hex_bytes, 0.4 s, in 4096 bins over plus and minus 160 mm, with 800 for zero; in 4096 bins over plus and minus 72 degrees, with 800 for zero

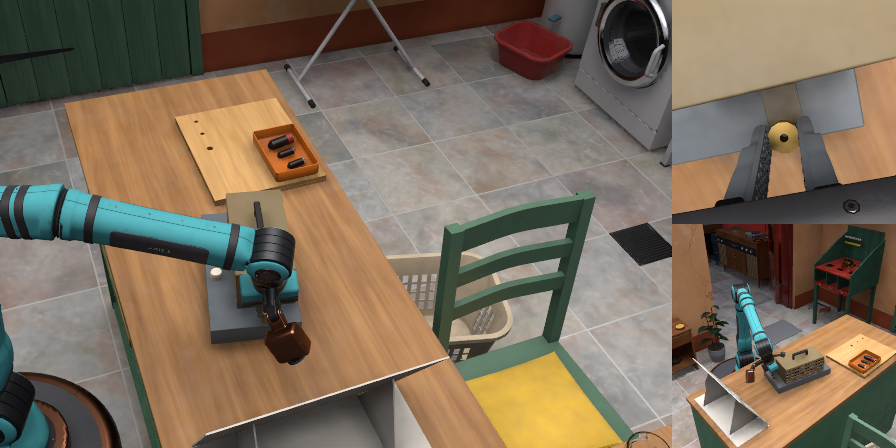R -75 1232 1076, -4 97 25, 99 0 17, 22. Base. Camera 1312, 4 67 74, 100 -5 0

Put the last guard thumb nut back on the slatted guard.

7E77FC873800800800D4B800800800
